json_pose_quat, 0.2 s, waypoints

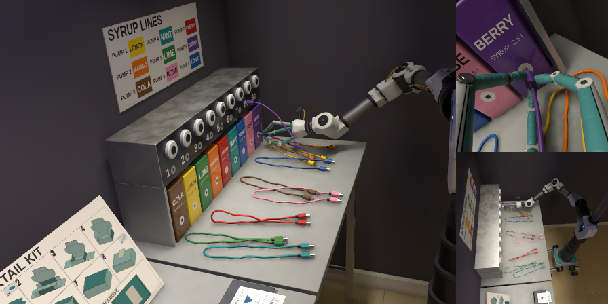R 778 -458 938, 96 -9 -27, -29 -42 -86, 10, tips 0 -16 196, 5 7 197, -8 6 199. Base. Camera 143 1255 1681, 40 -82 -41, -91 -39 -10
{"arm": {"position": [0.778, -0.458, 0.938], "rotation": [0.294, -0.657, 0.452, -0.527], "gripper": 0.010, "thumb": [0.000, -0.016, 0.196], "index": [0.005, 0.007, 0.197], "middle": [-0.008, 0.006, 0.199]}, "base": [0.000, 0.000, 0.000]}

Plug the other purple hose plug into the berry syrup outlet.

{"arm": {"position": [0.784, -0.458, 0.938], "rotation": [0.296, -0.657, 0.449, -0.528], "gripper": 0.025, "thumb": [0.000, 0.005, 0.189], "index": [-0.022, -0.013, 0.181], "middle": [0.023, -0.014, 0.181]}, "base": [0.000, 0.000, 0.001]}
